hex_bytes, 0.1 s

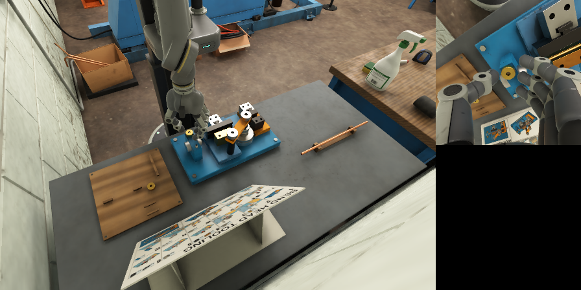R -88 590 502, 0 100 0, 100 0 -8, 31, tips 0 -28 176, 30 26 178, 0 26 178, -30 26 178. Base. Camera 729, 2 81 59, 100 -2 0

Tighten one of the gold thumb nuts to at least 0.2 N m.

8048037FF8017FE55BCB0800800800800800800800800800800800800800800800
